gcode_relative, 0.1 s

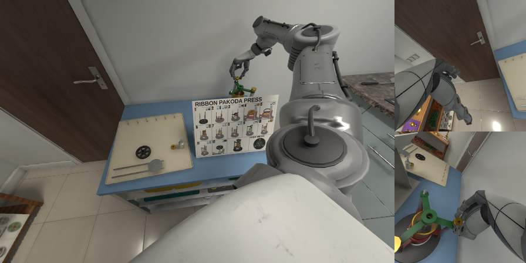R 606 -688 233, -2 1 -100, 69 72 -1, 20, tips 15 31 134, 26 67 135, 7 68 135, -12 46 60. L 582 313 465, 0 0 -100, -100 0 0, 104, tips 9 10 133, 25 -112 135, 7 -113 135, -11 -113 131. Base. Head -35 50. Camera 118 -45 641, 52 -36 -77, -57 -82 0

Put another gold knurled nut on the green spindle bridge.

T1 G91 G1 X0.2 Y0.2 Z-2.6 A0.0 B0.0 C0.0 S5.4
